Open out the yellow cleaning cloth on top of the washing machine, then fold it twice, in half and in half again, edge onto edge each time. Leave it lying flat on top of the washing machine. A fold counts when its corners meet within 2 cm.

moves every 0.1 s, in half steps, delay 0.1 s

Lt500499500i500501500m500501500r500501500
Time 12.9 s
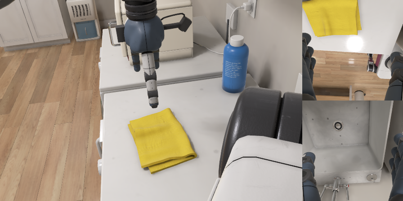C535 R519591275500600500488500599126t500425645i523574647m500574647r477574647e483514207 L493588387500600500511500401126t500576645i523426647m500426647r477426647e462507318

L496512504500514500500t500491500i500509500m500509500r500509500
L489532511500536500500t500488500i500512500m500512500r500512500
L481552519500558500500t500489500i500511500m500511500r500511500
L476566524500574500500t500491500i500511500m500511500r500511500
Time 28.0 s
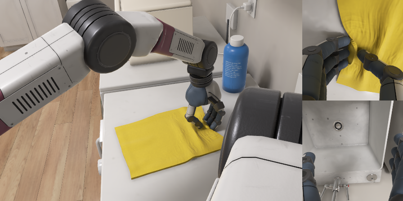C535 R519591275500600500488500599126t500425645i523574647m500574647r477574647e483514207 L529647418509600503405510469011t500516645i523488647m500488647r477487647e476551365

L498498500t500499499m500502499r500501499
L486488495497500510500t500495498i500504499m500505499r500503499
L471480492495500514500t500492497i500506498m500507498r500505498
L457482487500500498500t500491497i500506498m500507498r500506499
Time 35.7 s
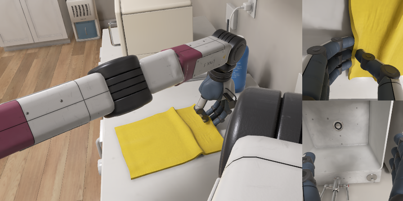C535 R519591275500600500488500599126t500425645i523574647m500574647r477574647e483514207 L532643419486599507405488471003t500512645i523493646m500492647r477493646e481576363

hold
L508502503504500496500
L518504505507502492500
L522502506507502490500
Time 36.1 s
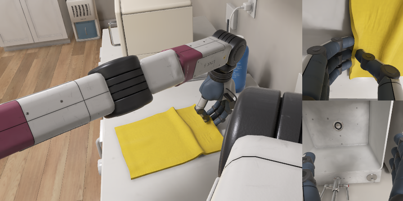C535 R519591275500600500488500599126t500425645i523574647m500574647r477574647e483514207 L534644419489599509405492472003t500512645i523493646m500492647r477493646e482575362

L520502506507502490500
L512502503
L506500500
hold
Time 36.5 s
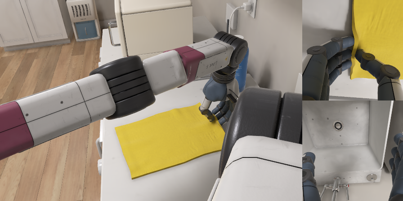C535 R519591275500600500488500599126t500425645i523574647m500574647r477574647e483514207 L537644420493599512404496472003t500512645i523493646m500492647r477493646e482575361

L500500502
hold
L498500500500500498500
L486498497497500492500
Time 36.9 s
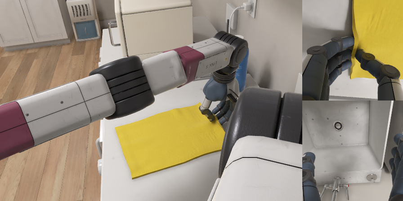C535 R519591275500600500488500599126t500425645i523574647m500574647r477574647e483514207 L537644420493599512404497472003t500512645i523493646m500492647r477493646e483574360

L473494492493498485500e518422455
L459492487492498479500e509406459
L449494484490498475500
L441496483494498471500
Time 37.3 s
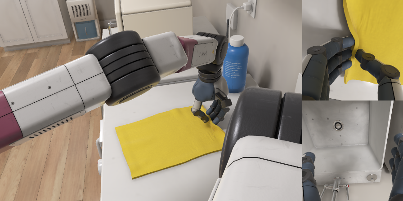C535 R519591275500600500488500599126t500425645i523574647m500574647r477574647e483514207 L529643418508599506405510471002t500512645i523493646m500492647r477493646e485556352

L435500481500498472500
L430504477506498474500
L428508476508500477500
L433508479506500480500
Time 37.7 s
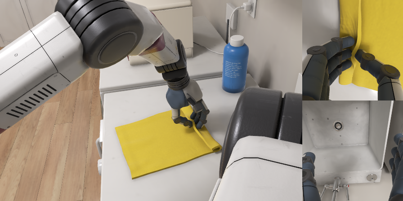C535 R519591275500600500488500599126t500425645i523574647m500574647r477574647e483514207 L516643414529595510409530471002t500512645i523493646m500492647r477493646e477536352

L445506484503500486500e438444547
L465504489503500492500e455466535
L484504495e483488513
hold
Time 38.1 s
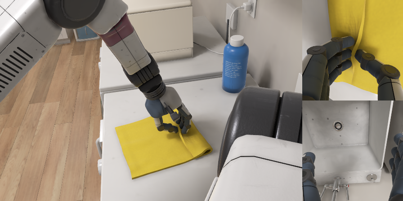C535 R519591275500600500488500599126t500425645i523574647m500574647r477574647e483514207 L508644411536593512412538472002t500512645i523493646m500492647r477493646e468528359

L500500500
hold
hold
L476500498502500494500
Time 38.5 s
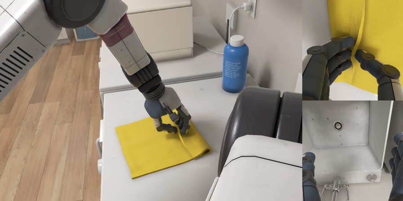C535 R519591275500600500488500599126t500425645i523574647m500574647r477574647e483514207 L508644411536593512412538471002t500512645i523493646m500492647r477493646e468528359

L450498496503500488500e415464566
L438496491503500486500e381464585
L441500483503502486500e397476566
L442504475503502486500e458484519
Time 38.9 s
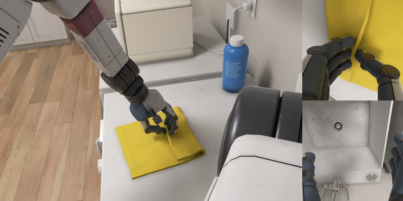C535 R519591275500600500488500599126t500425645i523574647m500574647r477574647e483514207 L497644409545588514416547473002t500512645i523493646m500492647r477493646e448521373

L432502477505502484500
L421498480507500483500
L417498482508500481500
L421496482508500481500
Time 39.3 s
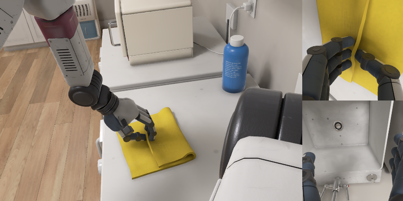C535 R519591275500600500488500599126t500425645i523574647m500574647r477574647e483514207 L481643405556581518423558475002t500512645i523493646m500492647r477493646e448520372

L433498483505500482500
L447498484505500486500
L471500490
hold
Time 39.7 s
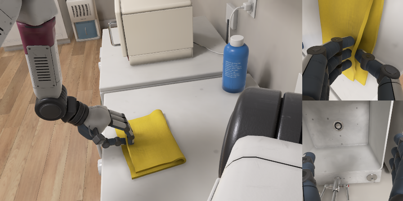C535 R519591275500600500488500599126t500425645i523574647m500574647r477574647e483514207 L470643402564574521429567477002t500512645i523493646m500492647r477493646e444522376

hold
hold
L498500500
L486500497
L474500494
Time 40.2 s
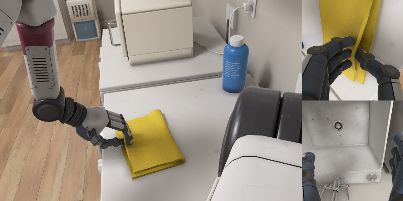C535 R519591275500600500488500599126t500425645i523574647m500574647r477574647e483514207 L469643401563575521429567477002t500512645i523493646m500492647r477493646e444522376

L480500494
hold
hold
hold
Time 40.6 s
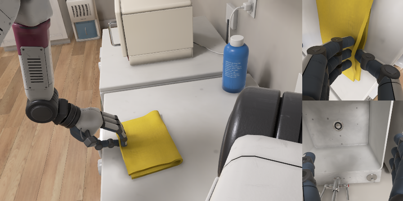C535 R519591275500600500488500599126t500425645i523574647m500574647r477574647e483514207 L466643401563575520429566477002t500512645i523493646m500492647r477493646e444522377

hold
hold
L498500500
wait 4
Lt500501500i500498501m500500499r500498501
Lt500510500i500489501m500490500r500489501
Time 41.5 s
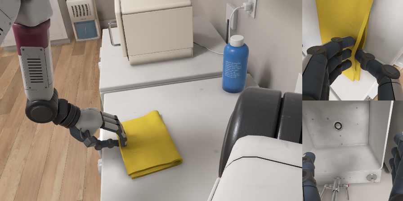C535 R519591275500600500488500599126t500425645i523574647m500574647r477574647e483514207 L466643401563575520429566477003t500512645i523493646m500492647r477492646e443522377

Lt500518501i500479501m500484500r500483501
Lt500520500i500483500m500479500r500479500
Li500484500m500483500r500484500
hold
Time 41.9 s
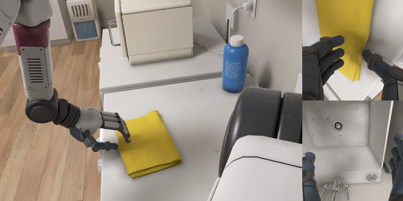C535 R519591275500600500488500599126t500425645i523574647m500574647r477574647e483514207 L466643401563575520429566477043t500531645i523472647m500471647r477471647e443522377

hold
hold
hold
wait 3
L494492500e505496492
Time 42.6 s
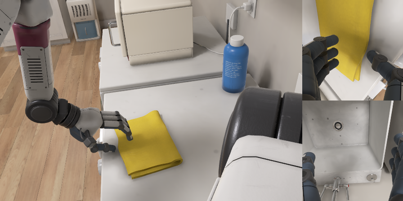C535 R519591275500600500488500599126t500425645i523574647m500574647r477574647e483514207 L466642401563575520429566477048t500534645i523469647m500468647r477468647e443522377

L484478497498500504500e518484473
L487462493493502517500e533460436
L496454494487502537500e536438402
L504450496484502551500e531436388
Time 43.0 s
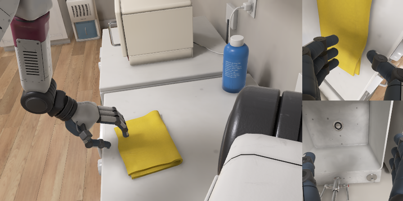C535 R519591275500600500488500599126t500425645i523574647m500574647r477574647e483514207 L464635399549586514418551474048t500534645i523469647m500468647r477468647e449514365

L516452499490512553500e547462389
L526464496498530552500e576500394
L537484483503550542500e577520416
L544502473508566529500
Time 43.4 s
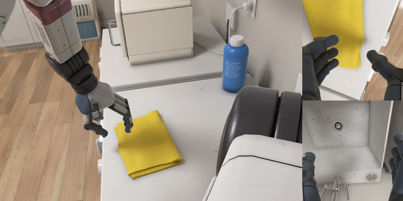C535 R519591275500600500488500599126t500425645i523574647m500574647r477574647e483514207 L468629397521598506403522493048t500534645i523469647m500468647r477468647e462511343

L546510471508576521500
L548512470509578519500
L553512468511578519500e529518458
L553512468511578519500e525518460
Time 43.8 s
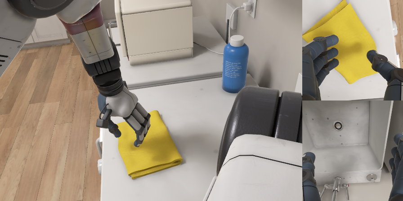C535 R519591275500600500488500599126t500425645i523574647m500574647r477574647e483514207 L478631391509600504413506548048t500534645i523469647m500468647r477468647e470516334

L551512468509578519500e525518456
L551514468509576519500e525522456
L548512470509572517500e521520458
L542510473509564515500e517518463
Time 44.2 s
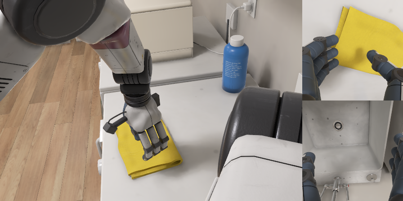C535 R519591275500600500488500599126t500425645i523574647m500574647r477574647e483514207 L489634384498600509453491588048t500534645i523469647m500468647r477468647e475520324

L527506482505542510500
hold
hold
hold
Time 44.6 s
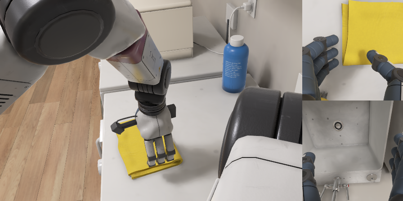C535 R519591275500600500488500599126t500425645i523574647m500574647r477574647e483514207 L492635382496599512470487595048t500534645i523469647m500468647r477468647e477522320

L500520500
L500540500500496500500
L500548500
L500544500
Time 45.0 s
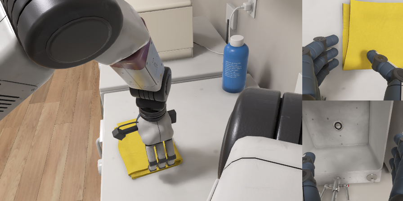C535 R519591276500600500488500599126t500425645i523574647m500574647r477574647e483514207 L492642382495599512469487594048t500534645i523469647m500468647r477468647e479526323

L500534500500498498500
L500524500
L500512500
hold
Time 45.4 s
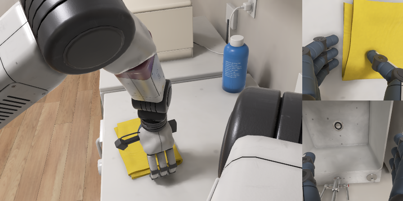C535 R519591275500600500488500599126t500425645i523574647m500574647r477574647e483514207 L492647382496599512468487594048t500534645i523469647m500468647r477468647e481528326

hold
L498502506504500502500t500495500i500506500m500506500r500506500
L495502510506500502500
L497502510508500503500t500495500i500506500r500506500
L497502510508500503500t500495500i500506500m500506500r500506500
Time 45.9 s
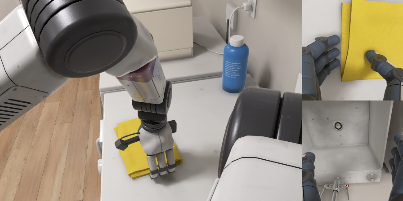C535 R519591275500600500488500599126t500425645i523574647m500574647r477574647e483514207 L492647383495599515468484593040t500530645i523474647m500473647r477473647e482529324

L497502508508500503500t500495500i500506500m500506500r500506500
L497502508506500502500t500495500i500506500r500506500
L497500508t500495500i500506500m500505500r500506500
L497500508t500495500i500506500m500505500r500506500
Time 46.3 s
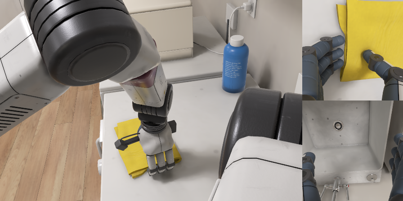C535 R519591275500600500488500599126t500425645i523574647m500574647r477574647e483514207 L491647384493598519468480593030t500525645i523480647m500478647r477479647e482531323

L497498508t500495500i500506500m500505500r500506500e497496508
L497498508t500495500i500506500m500505500r500506500e497496510
L498498506t500495500i500506500m500505500r500506500e498496506
L498500506t500495500m500505500r500505500e500500504
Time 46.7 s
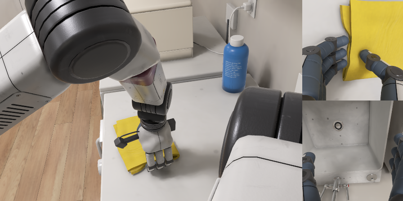C535 R519591275500600500488500599126t500425645i523574647m500574647r477574647e483514207 L491647386493598519468480593019t500520645i523486647m500484647r477486647e482530324

Lt500495500m500505500e500500502
L500498502498500500500t500495500m500504500
L495486510488500495500t500499499i500502499m500501499r500502499
L492474519475500490500t500495498i500505499m500503499r500505499
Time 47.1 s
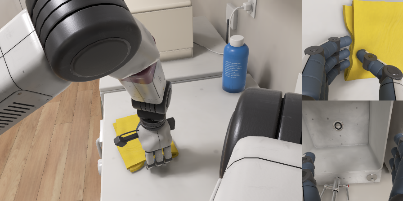C535 R519591275500600500488500599126t500425645i523574647m500574647r477574647e483514207 L490647387493598518468481593008t500515645i523489647m500489647r477490647e481529327

L492468523467500489500t500492497i500507498m500505498r500507498
L492466523467500489500t500491497i500507498r500506498
L494466522467500489500
L494468520471500490500t500496498i500502499e459484569
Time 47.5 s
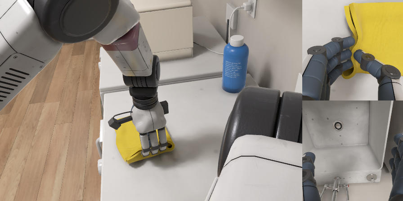C535 R519591275500600500488500599126t500425645i523574647m500574647r477574647e483514207 L489639391502600492468509594001t500509643i523496645m500491646r477496645e472523344

L495482512483500493500t500498499e470490546
L498494504t500499500i500499501m500502500r500499501
Lt500501500i500498501
Lt500501501m500501500r500498501
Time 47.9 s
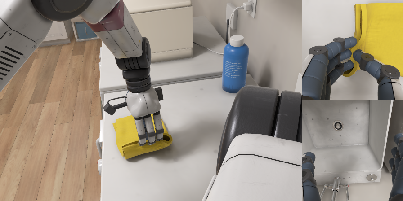C535 R519591275500600500488500599126t500425645i523574647m500574647r477574647e483514207 L488636393506599484468517593002t500510643i523496645m500490646r477496646e468521350

hold
Lt500501501i500499501
hold
hold
